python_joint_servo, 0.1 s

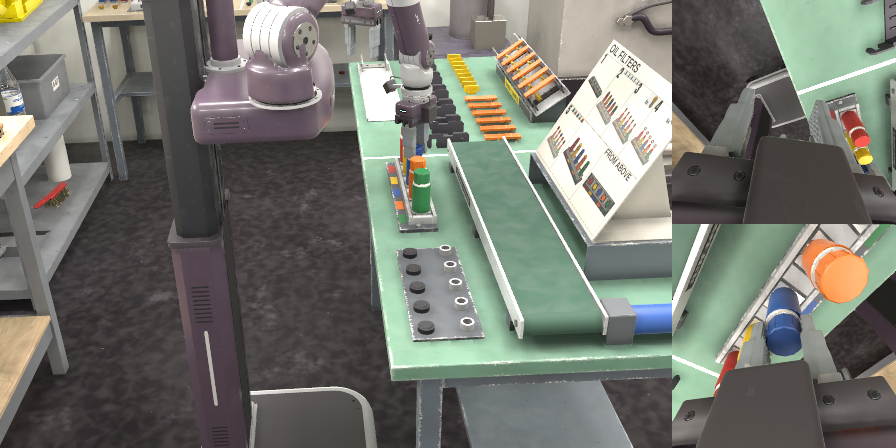R joints -49 47 33 75 0 25 93, 337 128 976, -1 -1 -100, -69 -73 1, 33. L joints 57 25 18 114 0 23 0, 244 477 1111, 0 0 -100, 84 -55 0, 57. Torso joints 911. Base. Camera 112 -1519 1683, 2 88 -47, 100 -4 -4
right.servo_j([-0.852, 0.828, 0.583, 1.310, -0.006, 0.432, 1.615])
right.gripper.move(0.033)
left.servo_j([1.000, 0.435, 0.312, 1.992, -0.004, 0.398, -0.003])
left.gripper.move(0.057)
torso.move(0.911)
base.move(0.000, 0.000, 0.000)

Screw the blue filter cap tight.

right.servo_j([-0.852, 0.825, 0.585, 1.312, 0.001, 0.427, 1.562])
right.gripper.move(0.000)
